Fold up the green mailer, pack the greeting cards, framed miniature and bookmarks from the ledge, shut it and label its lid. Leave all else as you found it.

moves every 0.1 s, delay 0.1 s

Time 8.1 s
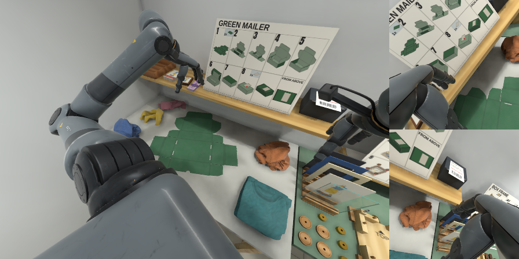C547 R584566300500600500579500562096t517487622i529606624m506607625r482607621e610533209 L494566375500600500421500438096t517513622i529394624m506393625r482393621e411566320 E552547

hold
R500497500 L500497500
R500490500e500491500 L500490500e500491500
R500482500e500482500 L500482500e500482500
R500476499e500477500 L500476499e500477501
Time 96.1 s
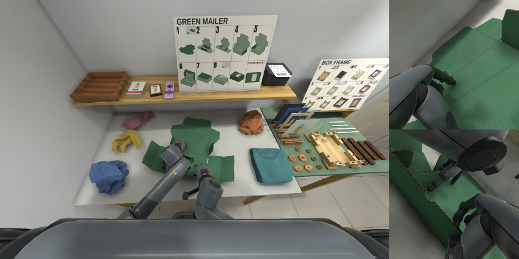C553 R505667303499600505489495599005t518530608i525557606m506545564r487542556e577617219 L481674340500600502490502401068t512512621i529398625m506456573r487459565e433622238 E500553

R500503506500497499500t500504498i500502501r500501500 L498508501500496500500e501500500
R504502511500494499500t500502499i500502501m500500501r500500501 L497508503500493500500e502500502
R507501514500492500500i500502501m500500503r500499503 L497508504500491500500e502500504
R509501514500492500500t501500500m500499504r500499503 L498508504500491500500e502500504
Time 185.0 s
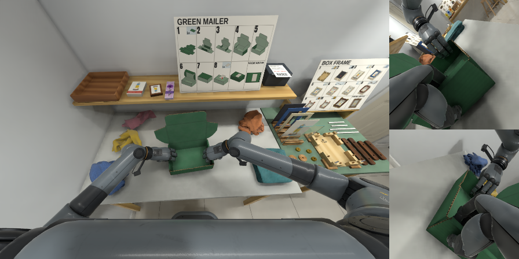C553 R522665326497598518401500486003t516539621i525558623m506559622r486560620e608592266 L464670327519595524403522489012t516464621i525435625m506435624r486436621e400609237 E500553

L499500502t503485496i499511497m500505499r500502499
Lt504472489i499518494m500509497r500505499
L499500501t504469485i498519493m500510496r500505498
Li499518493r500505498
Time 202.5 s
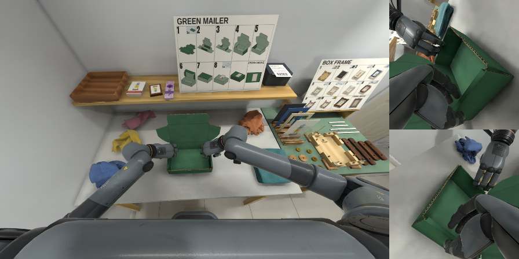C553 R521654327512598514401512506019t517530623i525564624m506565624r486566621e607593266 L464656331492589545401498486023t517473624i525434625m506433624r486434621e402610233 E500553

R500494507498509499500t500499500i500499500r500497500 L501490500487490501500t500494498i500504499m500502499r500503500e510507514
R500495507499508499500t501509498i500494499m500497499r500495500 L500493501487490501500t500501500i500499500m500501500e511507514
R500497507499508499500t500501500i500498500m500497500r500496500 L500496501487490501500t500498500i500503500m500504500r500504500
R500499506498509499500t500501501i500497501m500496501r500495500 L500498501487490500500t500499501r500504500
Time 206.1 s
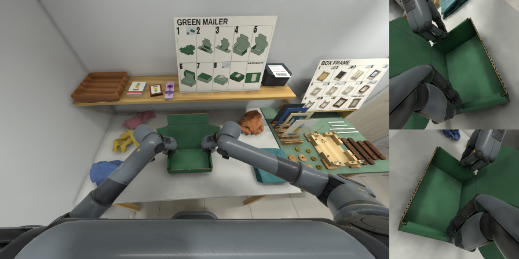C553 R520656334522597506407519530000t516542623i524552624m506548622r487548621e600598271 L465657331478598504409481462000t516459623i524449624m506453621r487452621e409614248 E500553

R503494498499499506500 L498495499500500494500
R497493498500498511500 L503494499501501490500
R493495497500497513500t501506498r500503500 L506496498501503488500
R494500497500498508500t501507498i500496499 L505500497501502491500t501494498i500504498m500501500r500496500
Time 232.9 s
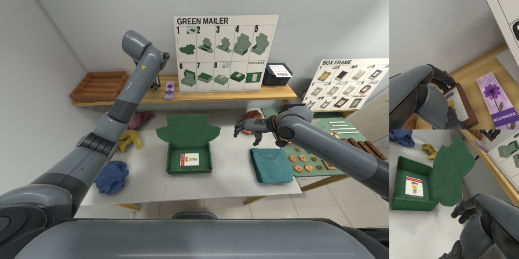C553 R559627334500600500420500560075t517501624i528592625m506592625r483592621e624571245 L450589395499600503526503404079t516501625i528407625m506405625r483405621e424588299 E500553

Li498523500
L501499496
L503493478500503500500
L507489461500507500500
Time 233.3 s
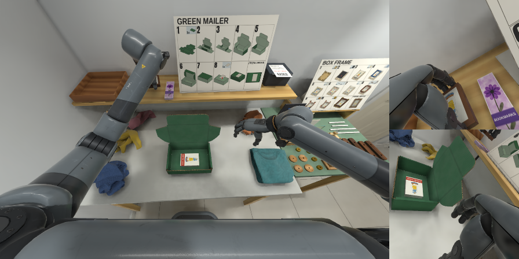C553 R559627334500600500420500560075t517501624i528592625m506592625r483592621e624571244 L450589393499600502526503403079t516501625i528407625m506406625r483405621e423590297 E500553

L510491457500513500500e487514483
L513495463500517500500
L514498470499519500500
L515499474499519500500
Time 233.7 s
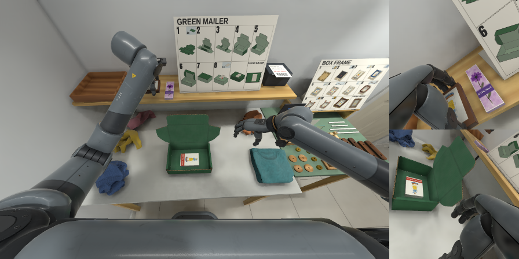C553 R559627334500600500420500560075t517501624i528592625m506592625r483592621e624571245 L455586377500600504506504400079t516501625i528407625m506406625r483406621e419596291 E500553

L516499475499519500500
L516499474499519500500
L515499472500520500500t503465500m500510500
L516500472500520500500
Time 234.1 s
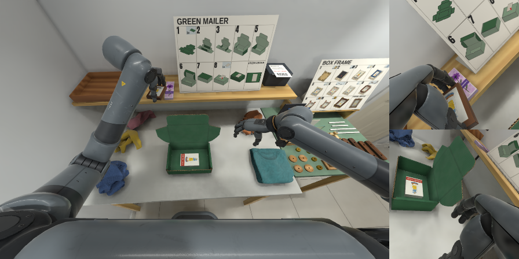C553 R559627334500600500420500560075t517501624i528592625m506592625r483592621e624571244 L462586365500600503478503403079t516501625i528407625m506406625r483406621e417599286 E500553

L516501474499519500500
L515502475499519500500
L516505476499519500500
L517509476499519500500
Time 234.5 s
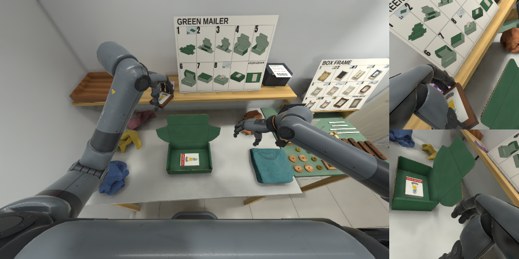C553 R559627334500600500420500560075t517501624i528592625m506592625r483592621e624571244 L469587354501600503451503413079t516501625i528407625m506406625r483406621e416602282 E500553

L518513477500519499500
L519516478500519499500
L520518478499518500500
L520519478499518500500
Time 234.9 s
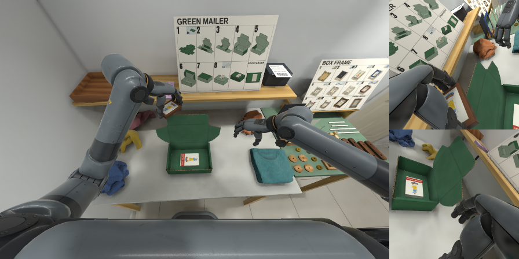C553 R559627334500600500420500560075t517501624i528592625m506592625r483592621e624571244 L477592344502600502428503430079t517501625i528407625m506406625r483406621e416606277 E500553

L519519477500519500500
L519519477500519500500
L518518478500519500500
L518520478499519500500
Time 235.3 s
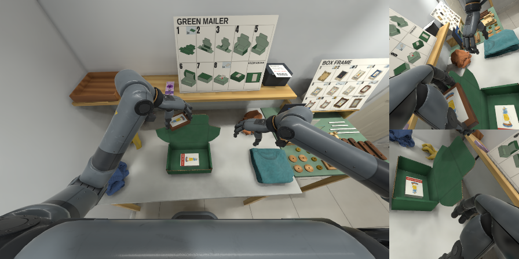C553 R559627334500600500420500560075t517501624i528592625m506592625r483592621e624571244 L485601334502600502412502453079t517501625i528407625m506406625r483406621e416609272 E500553

L517528482499518499500
L514537486500518499500
L508546491500516500500e498508483
L503552495500513500500e498507483
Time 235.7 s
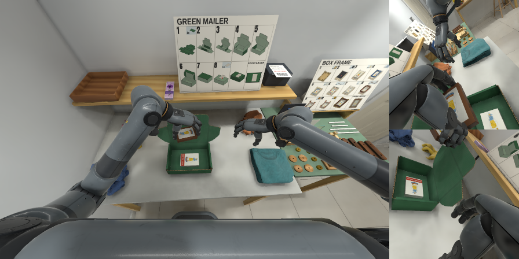C553 R559627334500600500420500560075t517501624i528592625m506592625r483592621e624571244 L492614327502600501402503479079t517501625i528407625m506406625r483406621e415611266 E500553

L501553497500511500500e498506484
L500553499500509500500
L500554499500506500500
L500554499500503500500
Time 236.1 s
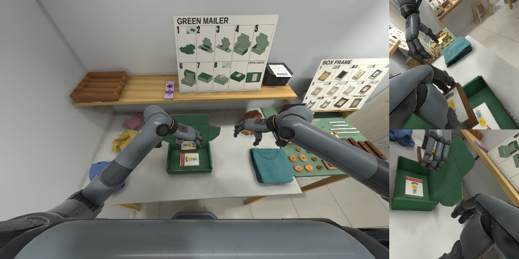C553 R559626334500600500420500560075t517501624i528592625m506592625r483592621e624571244 L492637326502600500400502494079t517501625i528407625m506406625r483406621e414613260 E500553

L500549500t502466500i498524500r500506500
L500542500
L500539500
L500536500e507504493
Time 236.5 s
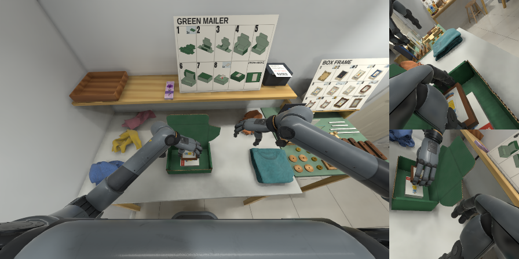C553 R559626334500600500420500560075t517501624i528592625m506592625r483592621e624571244 L492658326502600500400502496079t517501625i528407625m506406625r483406621e415615257 E500553

L499528500
L499518500
L500509500
hold
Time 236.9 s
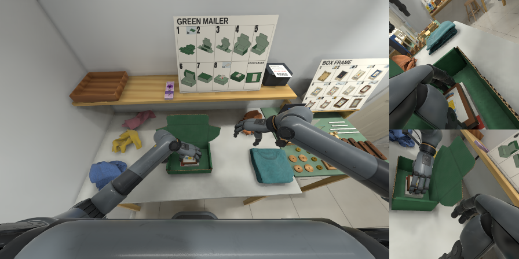C553 R559627334500600500420500560075t517501624i528592625m506592625r483592621e624571244 L492669326502600500400502496079t517501625i528407625m506406625r483406621e417616255 E500553

L500500500500501500500
hold
L500501500
Lt501470501i499520500m500508500r500506500
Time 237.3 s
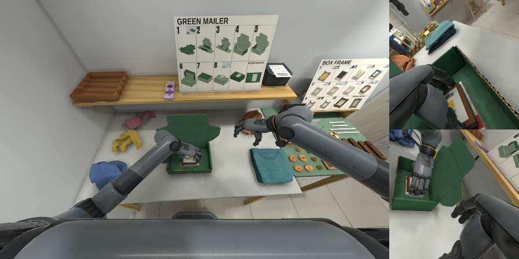C553 R559627334500600500420500560075t517501624i528592625m506592625r483592621e624571244 L492669326502600500400502497079t517502625i528407625m506406625r483406621e417616256 E500553

Lt501479502i499515501m500506501r500505500
Lt500487502i500510501m500503501r500503500
Lt500495501i500503500m500501500r500501500
Lt500499500i500499500m500499499r500499500
Lt500499500i500498500m500498499r500498500
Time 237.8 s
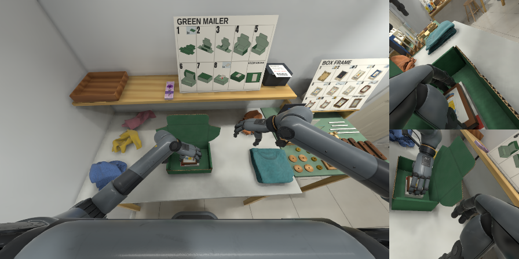C553 R559627334500600500420500560075t517501624i528592625m506592625r483592621e624571244 L492669326502600500400502497081t516504624i528407625m506406625r483406621e417616256 E500553

Lt501500500i500498500m500498500r500498500
Lt500501500i500498500m500498500r500498500
Lt500505499i500497501m500493501r499494500
Lt501508498i500496500m500490500r499493500
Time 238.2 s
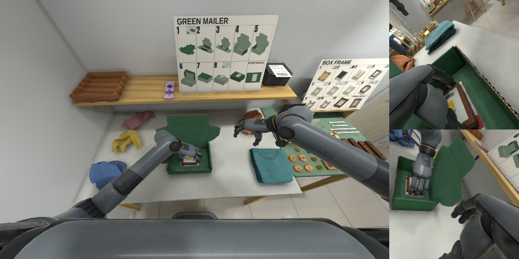C553 R559627334500600500420500560075t517501624i528592625m506592625r483592621e624571244 L492669326502600500400502497085t516505624i528403625m506403625r483403621e417616256 E500553

Lt501509497i501495499m500491499
Lt501507498i500496499m500497499r500497500
L500497500t500501500m500501500
L499485499t500497501i500499500
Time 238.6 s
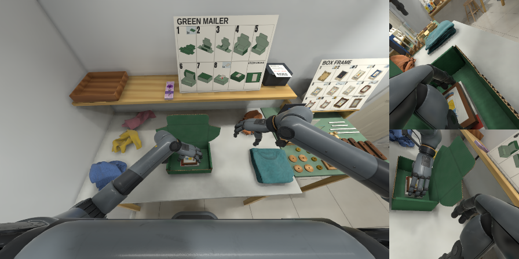C553 R559627334500600500420500560075t517501624i528592625m506592625r483592621e624571244 L492669326502600500400502497096t517514621i529397624m506394624r482396621e417616256 E500553

L499472499
L500468500
L500470500
L500471500
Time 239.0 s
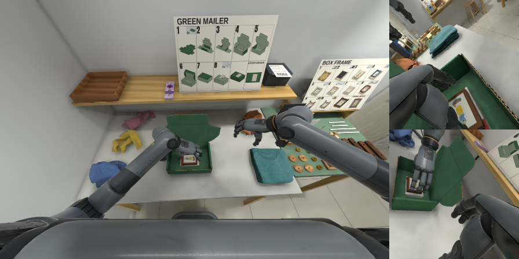C553 R559627334500600500420500560075t517501624i528592625m506592625r483592621e624571244 L492658326502600500400502497096t517511623i529397624m506396625r482396621e415615257 E500553

L500469500t500496501i500502500m500503500r500503500
L498461499t500495501i500504500m500505500r500505500e498498505
L495452498t500495501i500505500m500505500r501505500
L493449497501500500500i500505500m500505500r501505500
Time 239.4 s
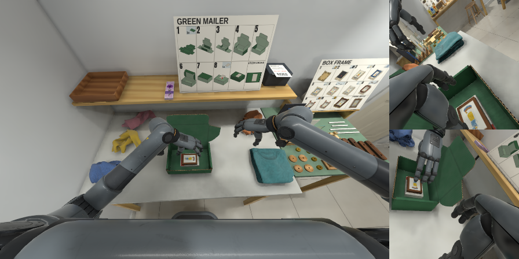C553 R559627334500600500420500560075t517501624i528592625m506592625r483592621e624571244 L491643325502600500400502497091t517507623i528400625m506399625r483399621e414613259 E500553

L493449498t499496500i500505500m500507500r501508500
L493448498t499492500i500505500m500505500r501506500
L492447499t500505499i499507500m500506500r501507500
L491449502500499500500m500505500r500505500e501491521
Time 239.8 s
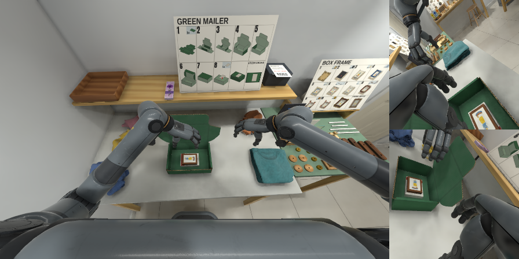C553 R559627334500600500420500560075t517501624i528592625m506592625r483592621e624571244 L488620325502600502400502497077t517499624i528407625m506406625r483407621e411609266 E500553

L491452507i500505500m500505500r500505500e504490524
L491457518500500499500i500505500m500505500r500505500e502485530
L489463530i500505500m500505500r500505500e493474535
L488468538501500500500t500498501i500501500m500501500e493470535
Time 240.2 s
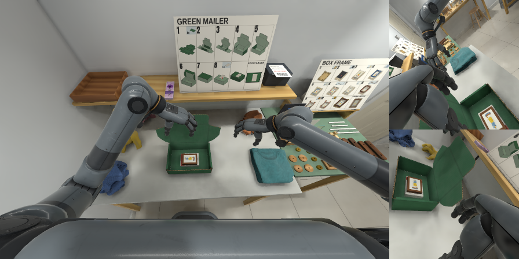C553 R559626334500600500420500560075t517501624i528592625m506592625r483592621e624571245 L484600330503600502400503496079t517508623i527414625m506413625r484414621e411602279 E500553

L487471541t500488502i500504500m500502500
L487475542501500500500t500497500i500501500m500502500
L486479544t500494499
L483488546502499500500t500493499
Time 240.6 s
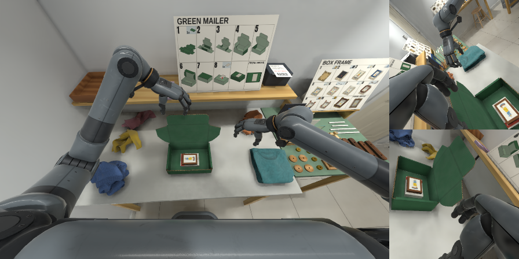C553 R559626334500600500420500560075t517501624i528592625m506592625r483592621e624571244 L479588348503600503400503496069t517502624i527417625m506415625r484416621e412591291 E500553

L480497547503499500500t500490500m500501500
L479504547t500494501i500504500m500503500
L479508546502499500500t500481499i499512499m500507499
L484513546502499500500t500498499i500499500m500499500
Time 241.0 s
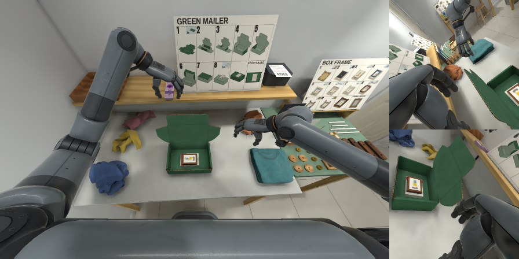C553 R559626334500600500420500560075t517501624i528592625m506592625r483592621e624571244 L470587368503600505400503496058t517492624i527419625m506418625r484416621e414583298 E500553

L490517543t500501499m500497500
L496513527
L499505510m500499500
hold
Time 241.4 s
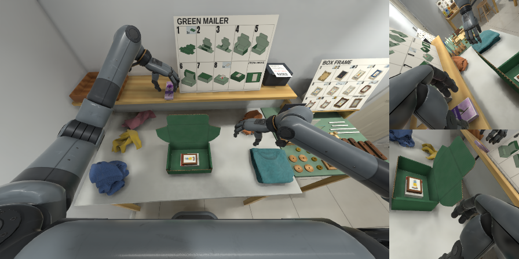C553 R559627334500600500420500560075t517501624i528592625m506592625r483592621e624571244 L466593382503600506400504495057t517490623i527417625m506416624r484416621e418578303 E500553

hold
L500500499501500500500
hold
L501508500
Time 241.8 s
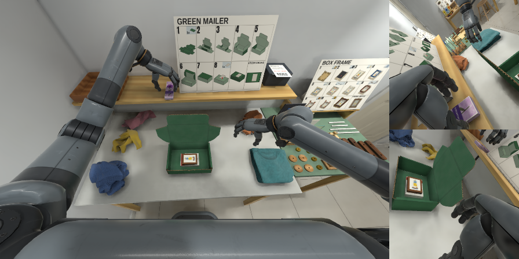C553 R559626334500600500420500560075t517501624i528592625m506592625r483592621e624571245 L467592382503600507400504495057t517490623i527417625m506416624r484416621e418578303 E500553

L501519499
L501525499
L501524499
L501517500t500497500i500501500m500501500r500502500
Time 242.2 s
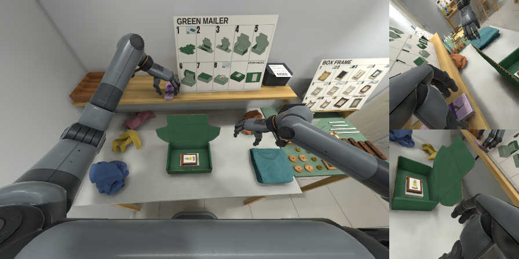C553 R559626334500600500420500560075t517501624i528592625m506592625r483592621e624571244 L467600382503600507400504495057t517490623i527417625m506416624r484417621e418582301 E500553

L502509500t500492500i500504500m500502500
L503508501t501483499i499508500m500504500r500505500
Lt503470495i499515498m500508499r500505500
Lt504459490i498519496m500511498r500505500
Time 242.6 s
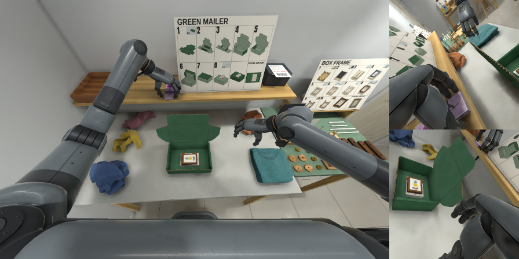C553 R559626334500600500420500560075t517501624i528592625m506592625r483592621e624571245 L467601383502600508400502495050t516487623i526423625m506419624r484420621e419582302 E500553

L502508500t504463489i499518496m500512498r501506500
L502504500i498521495m500511498r501507500
L502497501t505467489i498522494m500512497r500505499
L501484502t506466488i498522494m500512497r500505499
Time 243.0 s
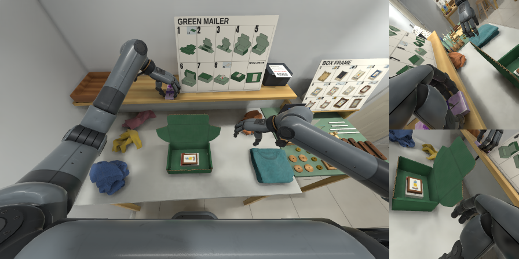C553 R559626334500600500420500560075t517501624i528592625m506592625r483592621e624571245 L468601382502600508400503495036t515478623i526426624m506425624r485425621e419582302 E500553

L500468502t506465488r500505499
L500467500
L499482498
hold
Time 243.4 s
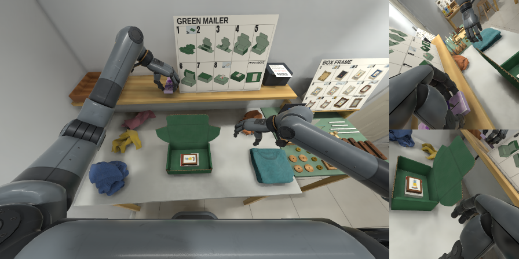C553 R559626334500600500420500560075t517501624i528592625m506592625r483592621e624571244 L468591383503600507400503495036t515478623i526426624m506425625r485428620e419577304 E500553

hold
hold
L503493480500497500500
L507486460500494500500
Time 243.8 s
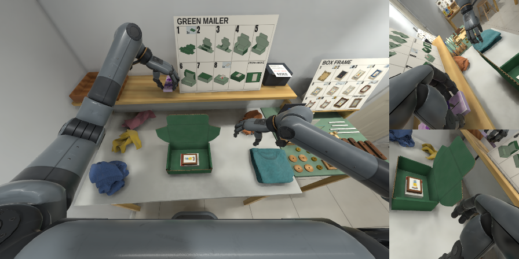C553 R559627334500600500420500560075t517501624i528592625m506592625r483592621e624571244 L468590382503600507400504495036t515478623i526426624m506425625r485428620e417579302 E500553

L512486454500489500500
L518490458500484500500
L522494465500482500500
L524496470499482500500
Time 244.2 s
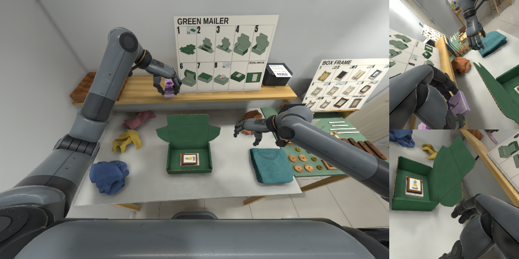C553 R559626334500600500420500560075t517501624i528592625m506592625r483592621e624571245 L474585364502600509403504476036t515478623i526426624m506425625r485428620e412589294 E500553

L524498472499483499500
L523499471500483499500e505515490
L523505468500483500500
L524510466499483500500
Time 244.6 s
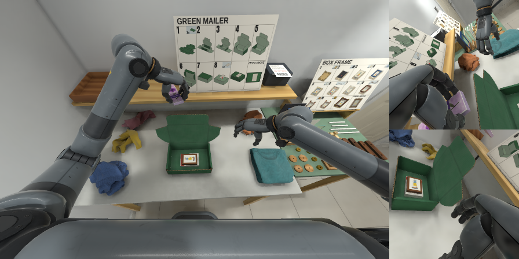C553 R559627334500600500420500560075t517501624i528592625m506592625r483592621e624571244 L484585351500600508413504451036t515478623i526426624m506425625r485428620e413595288 E500553

L523514465499482500500
L524516465500482500500
L525518465500482500500
L524520465500483500500t507466488
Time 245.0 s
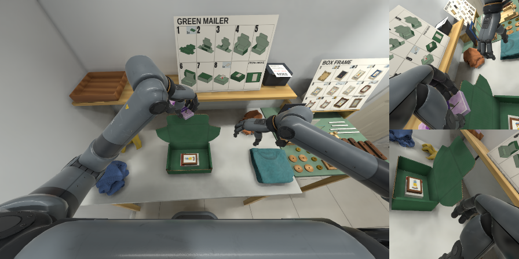C553 R559626334500600500420500560075t517501624i528592625m506592625r483592621e624571244 L494591336498600508429504430036t515478623i526426624m506425625r485428620e416601284 E500553

L520528470500485500500
L515537476500487500500
L509546485499490500500
L504551493499494500500
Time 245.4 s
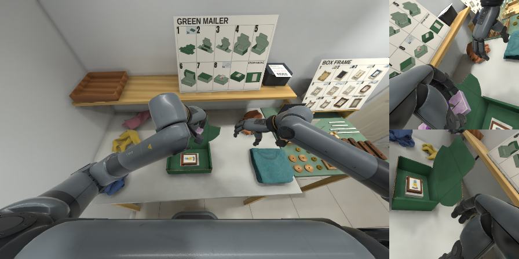C553 R559626334500600500420500560075t517501624i528592625m506592625r483592621e624571244 L502605324496600507446504416036t517478623i526426624m506425624r485429620e417607277 E500553

L501552498500496500500
L499552499500497500500
L499552500500497500500
L501551501
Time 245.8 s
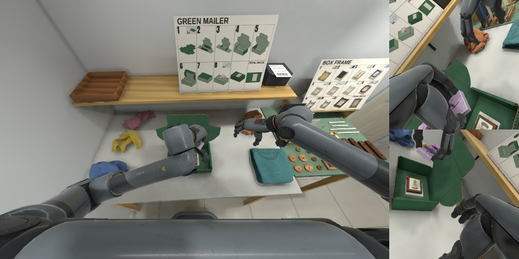C553 R559626334500600500420500560075t517501624i528592625m506592625r483592621e624571244 L502627323496600506452503413036t517478623i526426624m506425624r485429620e413610266 E500553

L500551501e495503484
L499550500e495503486
L498542500500499500500t504466488r500500501e498503489
L499534500e500503492
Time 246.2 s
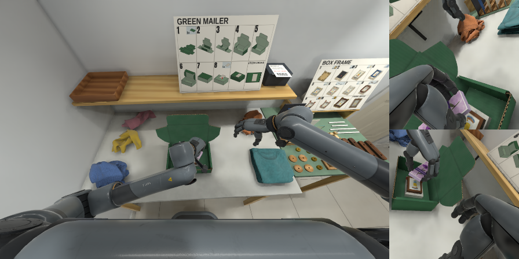C553 R559626334500600500420500560075t517501624i528592625m506592625r483592621e624571244 L502649323495600506452503412036t517478623i526426624m506425624r485429620e412612260 E500553

L501530500e501503493
L501528500r500502500e502503494
L500521501e502502496
L500514500i498521495e501501497
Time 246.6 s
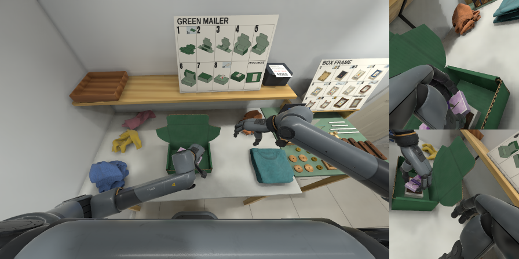C553 R559627334500600500420500560075t517501624i528592625m506592625r483592621e624571244 L502661323495600506453503412036t516478623i526426624m506425625r485429621e412613258 E500553

L500509500e501501498
L500508500e501501498
L500506500t505467489e500501499
Lt504468489i498520494r500501500
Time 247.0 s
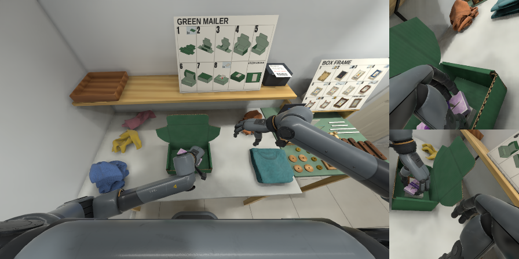C553 R559627334500600500420500560075t517501624i528592625m506592625r483592621e624571245 L503665324495600507453504412036t516478623i526426625m506425625r485429620e413614258 E500553

L499504500t504469490
L499504500499500499500i499519495r499500501
Lt504470491m500510497r499499501
Lr499499501
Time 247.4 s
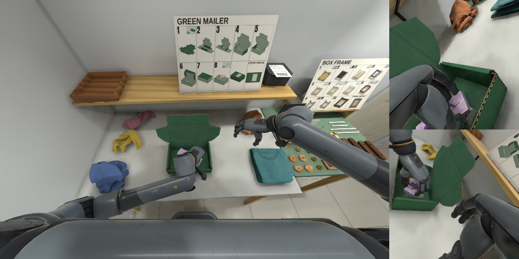C553 R559626334500600500420500560075t517501624i528592625m506592625r483592621e624571245 L503665324495600508453504412036t517478623i526426625m506425624r485429620e413614258 E500553

hold
Le508507486
Le517514472
Le522515467
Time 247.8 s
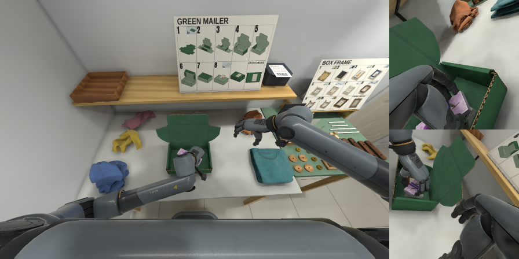C553 R559627334500600500420500560075t517501624i528592625m506592625r483592621e624571244 L503665324495600507453504412036t517478623i526426625m506425624r485429620e417616252 E500553

Le524513467
Le527511468
Le520507478
hold
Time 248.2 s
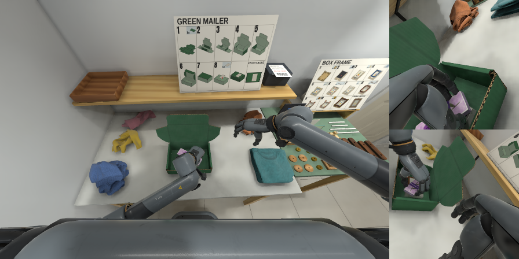C553 R559626334500600500420500560075t517501624i528592625m506592625r483592621e624571245 L503665324495600507453504412036t517478623i526426625m506425624r485429620e426621240 E500553

hold
Lt502476493i499515496m500508497r499499501
Lt501490498i500506499m500503499r500500501
Lt500501500i500499500m500499500r500499500
Lt500501500i500499500m500499500
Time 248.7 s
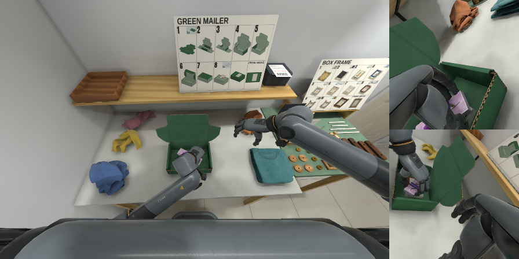C553 R559626334500600500420500560075t517501624i528592625m506592625r483592621e624571245 L503665324495600508453504412038t516479623i526426625m506425624r485429620e427621239 E500553

Lt500501500i500498500m500498500r500497500
Lt500502500i500498500m500498500r500496501
Lt500505500i500496500m500495500r499493501
Lt500506500m500497500r499492502
Lt500503500i500499500m500499500r499493501
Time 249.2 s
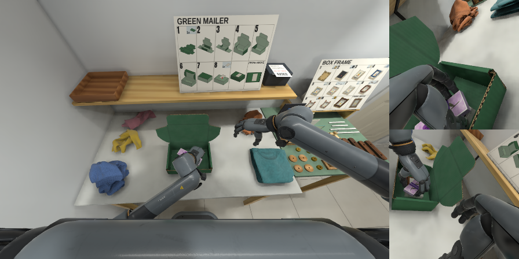C553 R559626334500600500420500560075t517501624i528592625m506592625r483592621e624571244 L503666324495600507453504412046t516484623i526421625m506420624r485423620e427621239 E500553

Lm500502500r500498501
L500498500r500502500
L500486500
L500472500
